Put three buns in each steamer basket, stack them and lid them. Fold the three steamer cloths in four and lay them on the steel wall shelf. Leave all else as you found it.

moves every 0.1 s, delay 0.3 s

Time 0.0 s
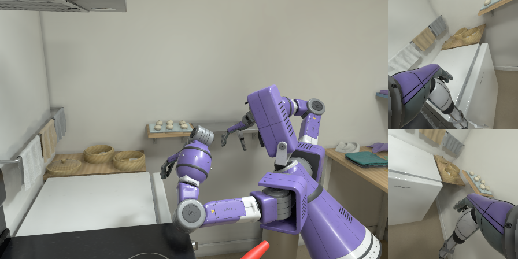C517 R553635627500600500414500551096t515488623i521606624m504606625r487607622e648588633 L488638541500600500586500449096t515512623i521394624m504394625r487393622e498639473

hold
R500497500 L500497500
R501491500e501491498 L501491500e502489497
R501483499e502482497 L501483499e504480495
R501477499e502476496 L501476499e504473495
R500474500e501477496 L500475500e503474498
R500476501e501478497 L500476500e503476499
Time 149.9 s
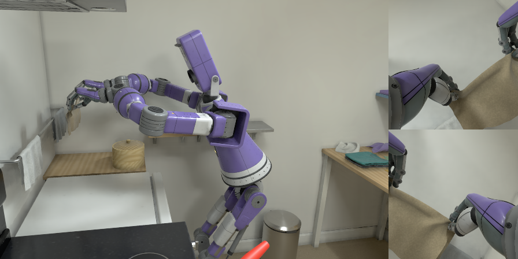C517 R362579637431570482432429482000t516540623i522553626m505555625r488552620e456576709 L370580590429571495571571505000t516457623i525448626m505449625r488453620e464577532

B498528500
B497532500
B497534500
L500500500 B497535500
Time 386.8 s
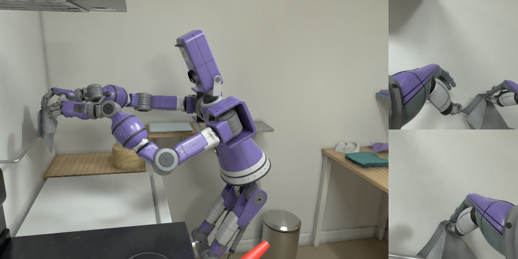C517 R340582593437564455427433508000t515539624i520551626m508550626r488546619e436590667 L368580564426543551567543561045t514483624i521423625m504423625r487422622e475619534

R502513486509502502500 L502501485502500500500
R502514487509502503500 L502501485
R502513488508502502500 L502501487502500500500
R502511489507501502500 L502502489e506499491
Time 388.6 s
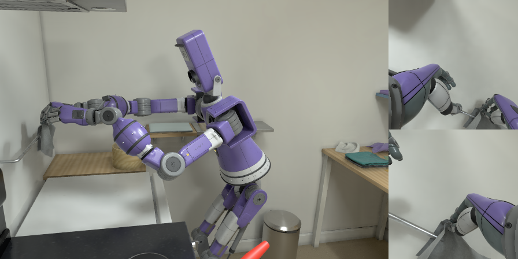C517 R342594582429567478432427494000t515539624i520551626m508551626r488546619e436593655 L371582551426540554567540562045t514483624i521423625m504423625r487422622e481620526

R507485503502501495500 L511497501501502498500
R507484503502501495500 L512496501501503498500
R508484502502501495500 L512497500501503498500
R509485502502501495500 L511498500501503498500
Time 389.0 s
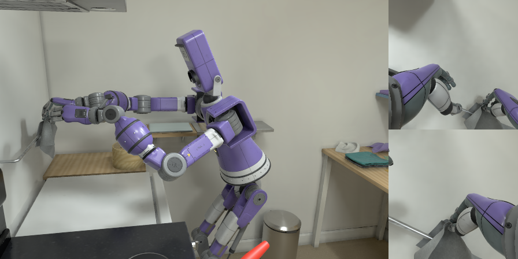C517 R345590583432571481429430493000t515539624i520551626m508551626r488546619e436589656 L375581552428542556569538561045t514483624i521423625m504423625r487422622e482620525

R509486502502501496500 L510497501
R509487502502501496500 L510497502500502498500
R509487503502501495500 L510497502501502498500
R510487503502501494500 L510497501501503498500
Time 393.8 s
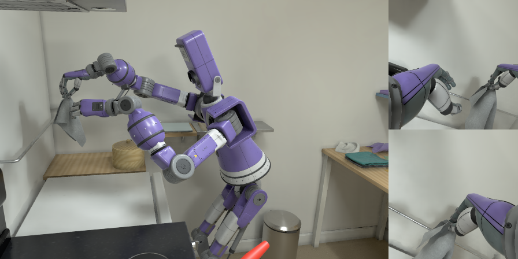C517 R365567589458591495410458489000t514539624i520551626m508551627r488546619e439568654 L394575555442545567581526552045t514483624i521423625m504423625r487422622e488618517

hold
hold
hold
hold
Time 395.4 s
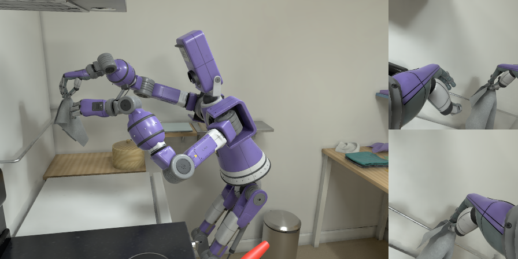C517 R365567589458591495410458489000t514539624i520551626m508551627r488546619e439568654 L394575555442545567581526552045t514483624i521423625m504423625r487422622e488618517

hold
hold
hold
hold
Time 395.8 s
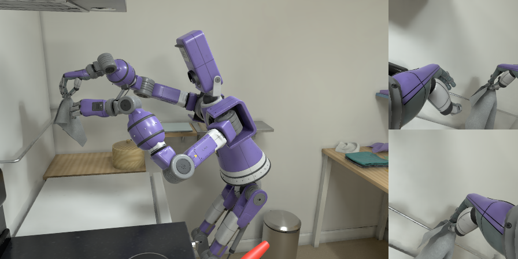C517 R365567589458591495410458489000t514539624i520551626m508551627r488546619e439568654 L394575555442545567581526552045t514483624i521423625m504423625r487422622e488618517

hold
hold
hold
hold
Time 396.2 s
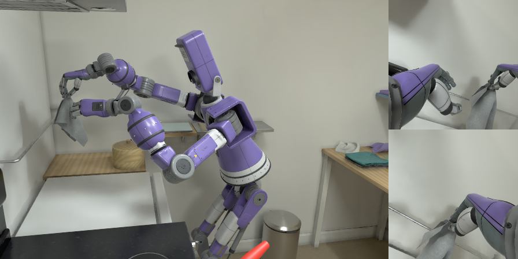C517 R365567589458591495410458489000t514539624i520551626m508551627r488546619e439568654 L394575555442545567581526552045t514483624i521423625m504423625r487422622e488618517

hold
hold
hold
hold
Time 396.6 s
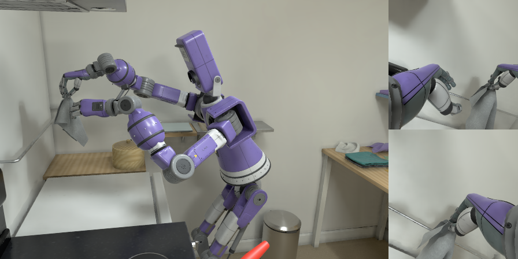C517 R365567589458591495410458489000t514539624i520551626m508551627r488546619e439568654 L394575555442545567581526552045t514483624i521423625m504423625r487422622e488618517

hold
hold
hold
hold
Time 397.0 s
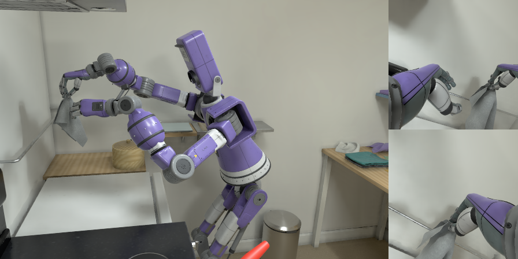C517 R365567589458591495410458489000t514539624i520551626m508551627r488546619e439568654 L394575555442545567581526552045t514483624i521423625m504423625r487422622e488618517

hold
hold
R502499501 L502503500t501501500i500499500m500499500r500499500
R504498502500498499500 L503507501500499500500t501502500i500498500m500498500r500498500
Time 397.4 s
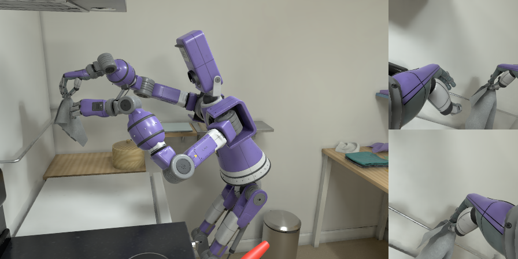C517 R365567589458591495410458489000t514539624i520551626m508551627r488546619e439568654 L394575555442545567581526552045t514483624i521423625m504423625r487422622e488618517

R506497503500497499500 L505511502
R508496504500496499500 L507514503500499500500t500503500i500498500m500498500r500498500
R511496504500495499500 L509519503i500498500m500498500r500498500e513511496
R513495505500494499500 L510522503500498500500t500503500i500498500m500498500r500497500
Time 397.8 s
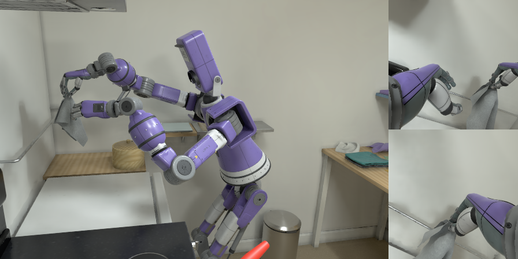C517 R366566589459591494410458487000t514539624i520551626m508551627r488546619e439568655 L395577555441545567581526553048t515484624i521422625m504422625r487421622e489619516

R514495505500493499500 L511524503t500503500i500497500m500497500
R513496506501493499500 L511524503500498499500r500498500
R514495505501494499500 L510523503t500503500i500497500m500497500r500497500
R514494504500494498500 L509523504500499500500
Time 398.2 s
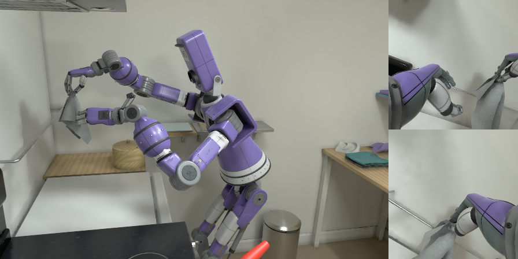C517 R372564591460591491411459479000t514539624i520551626m508551627r488546619e439568661 L399587557439545566579526555054t515488624i521419625m504419625r487418622e496626515

R515494504500493498500 L510523504500499500500t500503500i500497500m500497500r501497500
R514494505500493499500 L510521504500498500500
R514495506500493499500 L511523504500498500500t500503500i500496500m500497500r500497500
R512495506500494498500 L511523504500498500500i500498500
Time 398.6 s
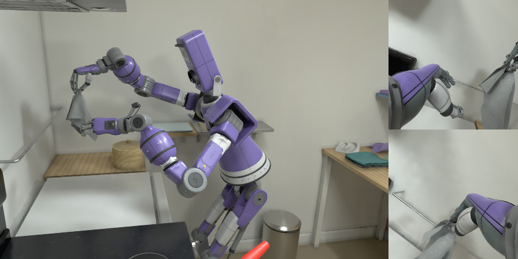C517 R377562593462592488412460472000t514539624i520551626m508551627r488546619e439568665 L402595558438546564578526556059t515490624i521416625m504416625r487416622e500631515

R511496505501495498500 L509522503t500503500i500497500m500497500r500497500
R509496504501495499500 L506517503
R507497503500496499500 L504512502500499500500t500502500m500498500r500498500
R505498502500497499500 L503509501
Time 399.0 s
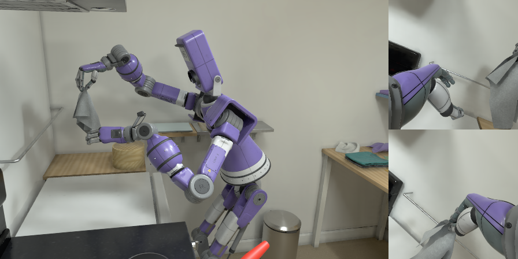C517 R382560596465592485415462464000t514539624i520551626m508551627r488546619e439569670 L407604559437546562577526559065t515493624i521413625m504413625r487413622e507638517

L502505501
hold
hold
L500500500
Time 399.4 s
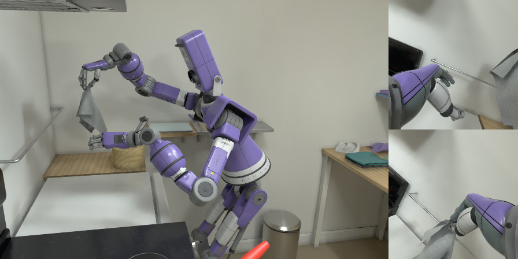C517 R385559597467593484416463459000t514539624i520551626m509551627r488546619e439569672 L408609560436546562576526560069t515495624i521411625m504411625r487410622e511641518

hold
hold
hold
hold
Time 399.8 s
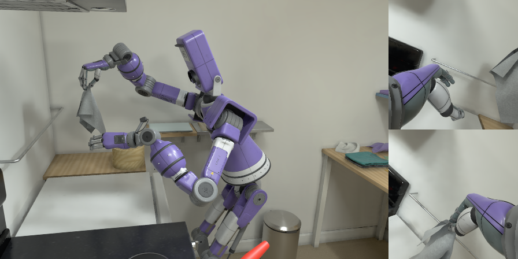C517 R385559597467593484416463459000t514539624i520551626m509551627r488546619e439569672 L409609560436546562576526559069t515495624i521411625m504411625r487410622e511642518

hold
hold
hold
hold
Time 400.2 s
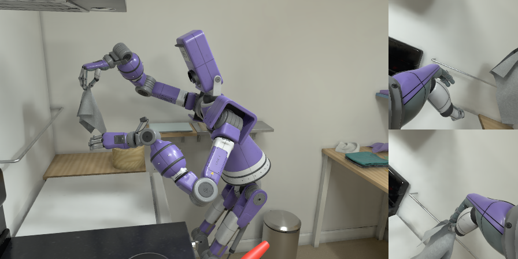C517 R385559597467593484416463459000t514539624i520551626m509551627r488546619e439569672 L409609560436546562576526559069t515495624i521411625m504411625r487410622e511642518

hold
hold
hold
hold
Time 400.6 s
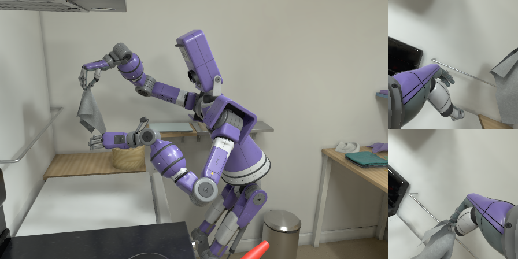C517 R385559597467593484416463459000t514539624i520551626m509551627r488546619e439569672 L409609560436546562576526559069t515495624i521411625m504411625r487410622e511642518

hold
hold
hold
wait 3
Lm500501500r500501500
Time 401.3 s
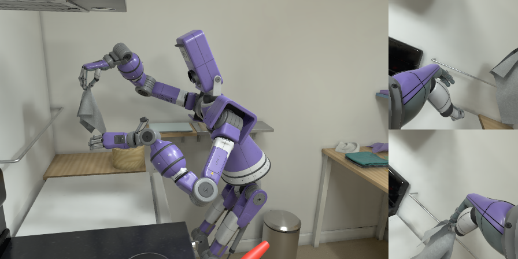C517 R385559597467593484416463459000t514539624i520551626m509551627r488546619e439569672 L409609560436546562576526559069t515495624i521411625m504411625r487410622e511642518

L500498503500498500500
L500496505501496501500t500498500i500502500m500502500r500502500
L500493510503494502500t500495500i499503500m500501500e491506512
L499490513504493503500t500497500m500502500r500502500
L499486516505490503500t500496500i500503500r500503500
L498485518506488504500t501490500i500506500m500504500r500505500
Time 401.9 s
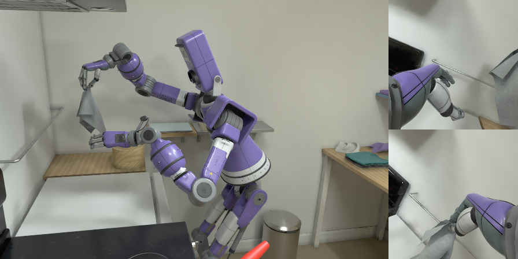C517 R385559597467593484416463459000t514539624i520551626m509551627r488546619e439569672 L408608561433544560573526563067t515494624i521412625m504412625r487412622e510642520

L499484520506487504500t500497500i500504500m500504500
L499482521506487504500t500495500i500504500m500502500r500505500
L499481521507487504500t500487499i500508500m500505500
L498482522507487505500t500497500i500504500r500504500e475497532
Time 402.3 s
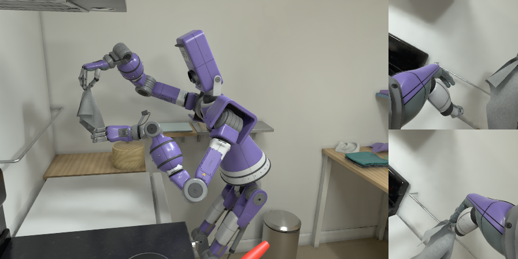C517 R385559597467593484416463459000t514539624i520551626m509551627r488546619e439569672 L407602568423536552562525574055t515487624i521418625m504415625r487416622e503646529

Re501498503 L497483521506487505500i500502500m500505500r500503500e475490523
L497483520506487504500t500501500i500501500m500501500r500505500e474485520
L498483520506487504500t500492499i500505500m500501500e474483521
L498484520506487504500t500497500i500504500m500504500r500504500e476482521
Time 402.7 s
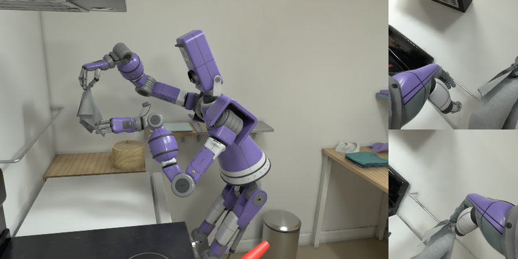C517 R385559597467593484416463459000t514539624i520551626m509551627r488546619e439569672 L406594576412527540546521586043t515480624i521424625m504420625r488421622e492648544

L496485519506488504500m500505500r500503500e478483525
L494486518506489504500m500505500
L490489515t500499500i500502500m500499500
L486489512501498501500t500493499i500505499m500500499
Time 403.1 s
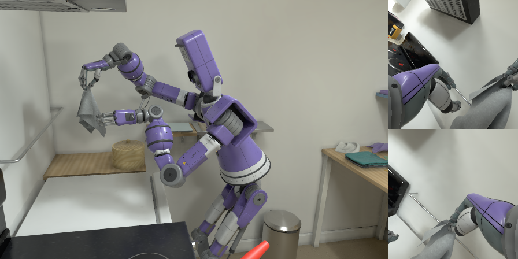C517 R385559597467593484416463459000t514539624i520551626m509551627r488546619e439568673 L405587583405518524527515595037t515477624i521427625m504423625r488425622e482641552

L486492507t500499500i500501500m500501500e491487505
L488496504t500502500i500498500e493489498
L493498501m500502501e495493497
Le498498499
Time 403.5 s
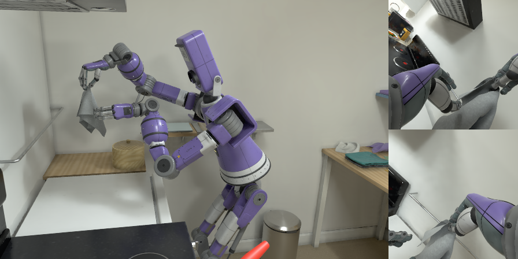C517 R385559597467593484416463459000t514539624i520551626m509551627r488546619e439568673 L400582589403514517519512597032t515475624i521430625m504425625r488427622e475636561

hold
L501499500
hold
hold
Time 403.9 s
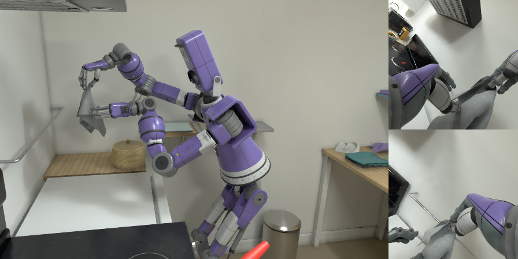C517 R385559597467593484416463459000t514539624i520551626m509551627r488546619e439568673 L397581589403514518519512597036t515478624i521427625m504428625r488427622e473633561

L494500497
L488500495
L485501493
L485501494
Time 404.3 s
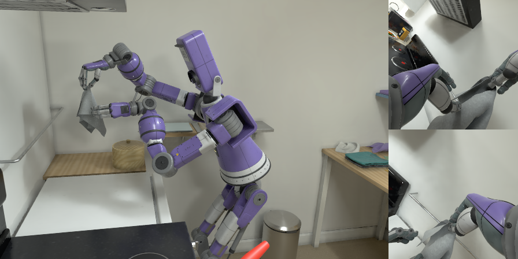C517 R385559597467593484416463459000t514539624i520551626m509551627r488546619e439568673 L397581589403514518520512597036t515478624i521427625m504428625r488427622e473633561

L485501494
L486500495e498495496
L489501496e498495496
L492500497
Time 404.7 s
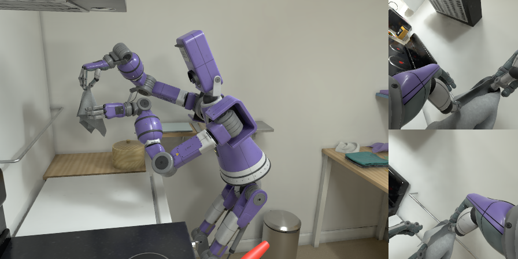C517 R385559597467593484416463459000t514539624i520551626m509551627r488546619e439568673 L391581586403514518519512597036t515478624i521427625m504428625r488427622e473632560

L496501498
hold
hold
hold
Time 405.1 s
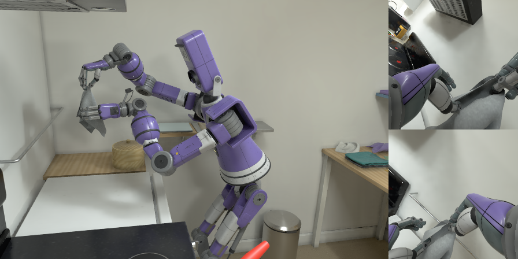C517 R385559597467593484416463459000t514539624i520551626m509551627r488546619e439568673 L387582585403514518519512597036t515478624i521427625m504428625r488427622e472631559

L501500502t500497500i500504500m500504500r500504500
L502499503t500496500i500502500m500502500r500506500
L502499504t500499500m500502499r500502500
L502499503t500497500i500504500m500505499r500505500
L502500503t500497500m500505500r500505500
L503500503t500494500i500506500m500506500
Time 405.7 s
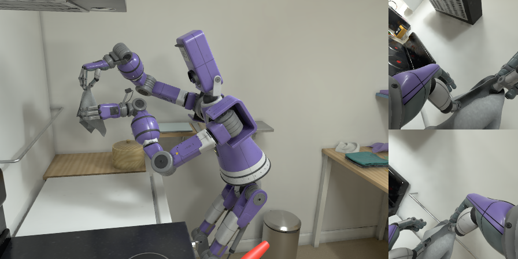C517 R385559597467593484416463459000t514539624i520551626m509551627r488546619e439568673 L387582585403514518520512597031t515476624i521430625m504430625r488430622e472631559

L503500503t500490500i500509500r500505500
L502500502t500497500i500504500m500504500r500505500
L502500502t500497500i500505500m500504500r500505500
L502500503t500497500i500505500m500504500r500505500
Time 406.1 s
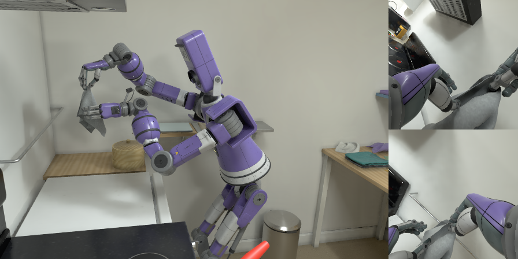C517 R385559597467593484416463459000t514539624i520551626m509551627r488546619e439568673 L388581587403514518520512597023t515473624i521434625m504435625r488436622e472631560

Lm500504500r500505500
Lt500496500i500505500m500504500r500505500
Lt500496500i500505500m500504500r500505500
Lt500496500i500505500m500504500r500505500
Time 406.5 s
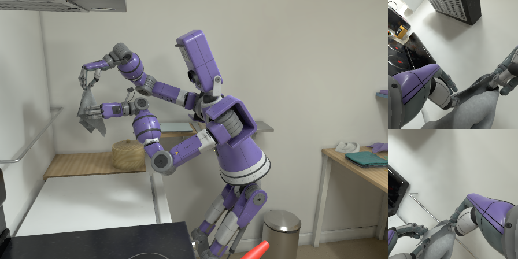C517 R385559597467593484416463459000t514539624i520551626m509551627r488546619e439568673 L389581588403514518519512597011t515467624i521441625m504440625r488442622e472631561

Lt500496500i500506499m500504500r500505500
Lt500496500i500506499m500505500r500505500
Lt500495500m500505500
Lt500493500m500505500
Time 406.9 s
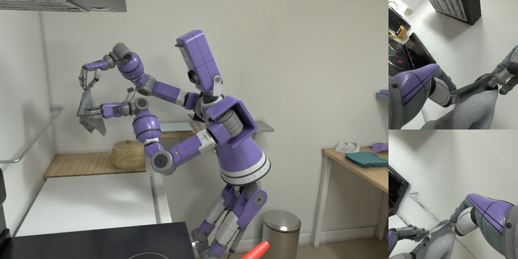C517 R385559597467593484416463459000t514539624i520551626m509551627r488546619e439568673 L389581588403514518520512597001t515462624i521447626m504445625r488448622e472631561

Lt500494499m500501500
Lt501486495i499509497m500504498
Lt502478491i498514494m500507496
Lt502475490i498516494m501508496
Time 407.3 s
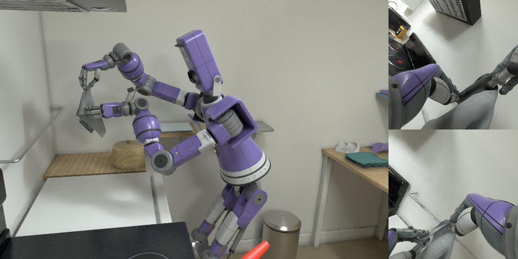C517 R385559597467593484416463459000t514539624i520551626m509551627r488546619e439568673 L389581588403514518520512597000t515462626i521449626m504449626r487453622e472631561

hold
hold
hold
hold
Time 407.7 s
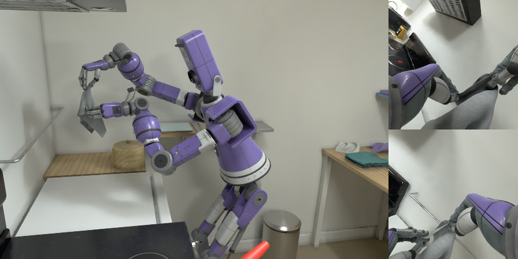C517 R385559597467593484416463459000t514539624i520551626m509551627r488546619e439568673 L389581588403514518520512597000t514461625i520449626m504450626r488453622e472631561

hold
hold
hold
hold
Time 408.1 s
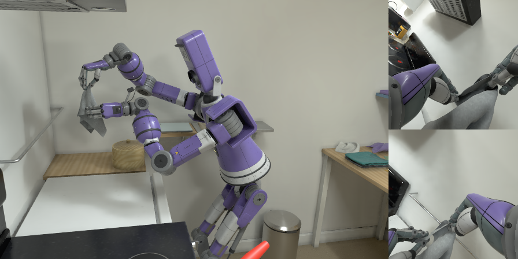C517 R385559597467593484416463459000t514539624i520551626m509551627r488546619e439568673 L389581588403514518520512597000t514461625i519450625m505450626r488453622e472631561

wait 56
L500500499499501500500
L500499498498503499500
L500499497497505498500e500496486
L500498496496508497500e499493479
L499497495495510497500e500490472
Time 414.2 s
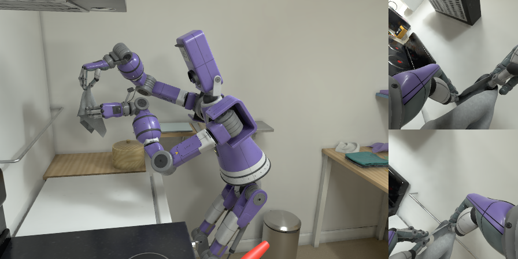C517 R385559597467593484416463459000t514539624i520551626m509551627r488546619e439568673 L389581588403514518520513597000t514462625i519450625m505450626r488453622e472631560

L498497493495511496500e501488468
L498496493494512496500e502488470
L499498494494513495500e504492474
L498497495494513496500
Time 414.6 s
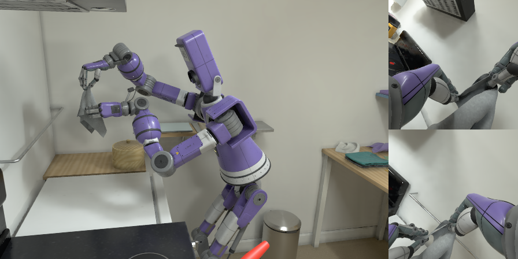C517 R385559597467593484416463459000t514539624i520551626m509551627r488546619e439568673 L389581587406519527530517594000t514461625i519450625m505450626r488453622e472629553

L497497495494513496500
L497498495495513496500
L497498496496513496500
L497498496497513496500
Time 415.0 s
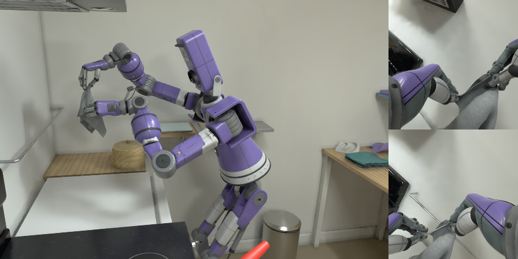C517 R385559597467593484416463459000t514539624i520551626m509551627r488546619e439568673 L389580585413527541547522585000t514461625i519450625m505450626r488453622e474625542

L497498496497514496500
L497498496497514496500
L496499497497514497500
L496499497497513497500e503487485
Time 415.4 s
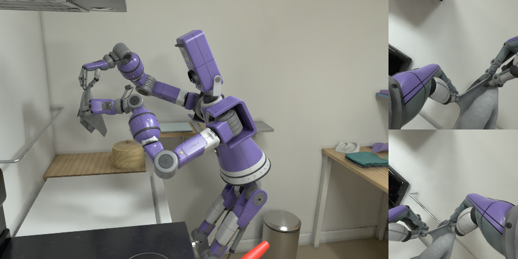C517 R385559597467593484416463459000t514539624i520551626m509551627r488546619e439568673 L388579584424535554563523574000t514461625i519450625m505450626r488453622e476622535

L495499498497514496500
L495499498498514496500
L495499498499514497500
L496500499499514497500
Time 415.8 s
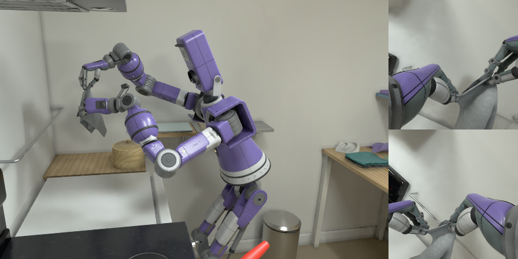C517 R385559597467593484416463459000t514539624i520551626m509551627r488546619e439568673 L387579583438541566578522559000t514461625i519449625m505450626r488453622e477618529

L495500499500514497500
L495500499501514498500
L495500500501513498500
L496500501501512498500
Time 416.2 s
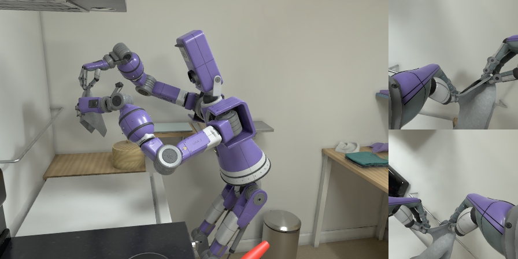C517 R385559597467593484416463459000t514539624i520551626m509551627r488546619e439568673 L385579583454546576589519541000t514461625i519449625m505450626r488453622e477613526

L496500501500510498500
L497501501500508499500
L499501500500506499500
L500501500
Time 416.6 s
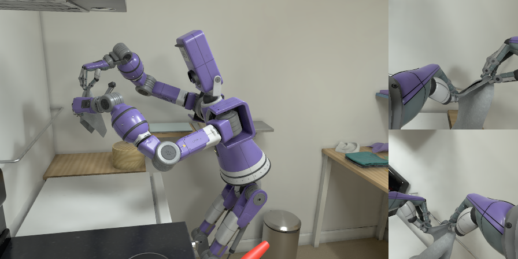C517 R385559597467593484416463459000t514539624i520551626m509551627r488546619e439568673 L384579583471546584596516524000t514461625i519449625m505450626r488453622e476610527

hold
hold
hold
hold
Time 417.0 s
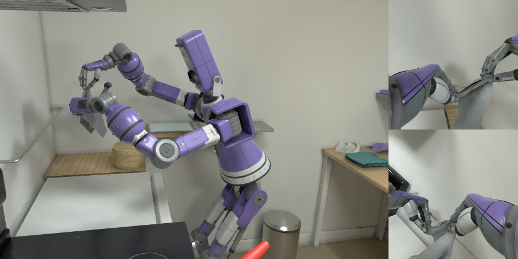C517 R385559597467593484416463459000t514539624i520551626m509551627r488546619e439568673 L384579583479546586598514516000t514461625i519449625m505450626r488453622e474608528

hold
hold
hold
hold
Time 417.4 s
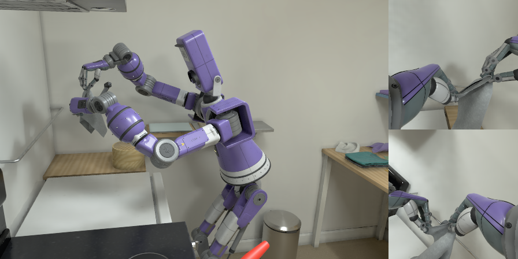C517 R385559597467593484416463459000t514539624i520551626m509551627r488546619e439568673 L384579583479546586598515516000t514461625i519449625m505450626r488453622e474608528

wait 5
L498500500t503477491i500513495m500505497r500499500
L496499500t502485495i501508497m499502498r500497500
L494499500t502499498i502495500m499494499r500493500
L494499500t502498499i502498500m500498499r500495500
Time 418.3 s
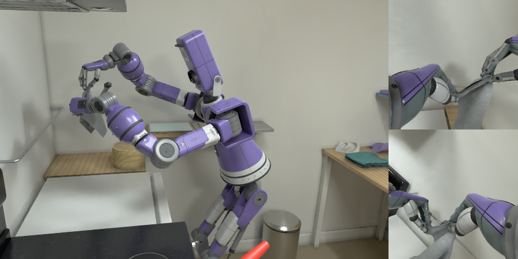C517 R385559597467593484416463459000t514539624i520551626m509551627r488546619e439568673 L384579583479546586598515516000t514461625i519449625m505450626r488453622e474608528

L495499500t501504499i501490500m500493499r500493500
L496500499t501502500i501495499m500497500r500496500
L495500499t500508500i501492499m500493500r500492500
L495499499t500511500i500491500m500490501r500492499
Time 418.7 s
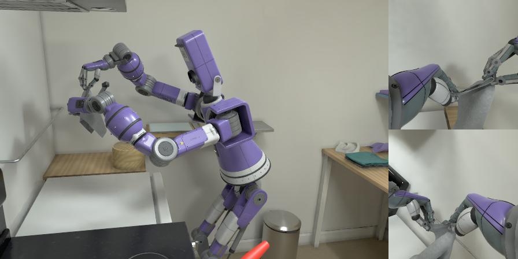C517 R385559597467593484416463459000t514539624i520551626m509551627r488546619e439568673 L381579583479546586598514516000t515461624i521446626m504446625r488447622e473607530

L497499500t500513500i500489500m500487500r500488500
Lm500491500r500490500
Li500496500
hold
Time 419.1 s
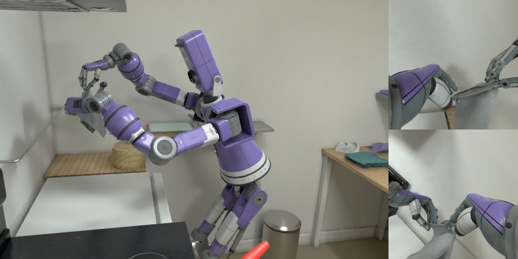C517 R385559597467593484416463459000t514539624i520551626m509551627r488546619e439568673 L380579583479546586598514516019t515470624i521436625m504436625r488438621e472606531

hold
hold
hold
hold
